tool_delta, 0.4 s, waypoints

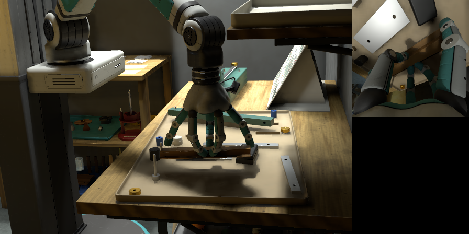R 51 378 1017, 0 100 0, -16 0 -99, 20, tips 0 -18 146, 90 -29 145, 10 16 145, -10 16 146, -97 -32 141. Base. Camera 438, -2 29 96, 100 6 0

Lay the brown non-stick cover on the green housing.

R501479477500500495485t500523485i500500501m493483490r508480488l505502503 B500500500
